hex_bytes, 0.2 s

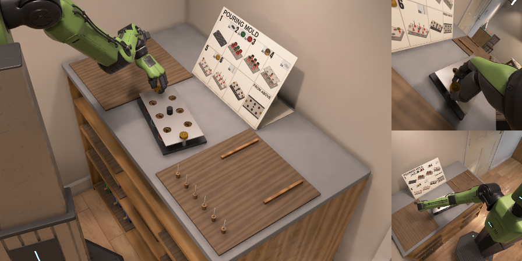R -132 1053 1328, 5 100 -2, 75 -5 -66, 25, tips 13 25 124, 24 65 125, 6 65 125, -10 40 58. Base. Camera 1120, 1 69 72, 100 -1 0

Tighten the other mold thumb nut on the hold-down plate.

80B80B7FA8837F63F5AC18007C87FD7FE8338007FF83E803800800800800800800
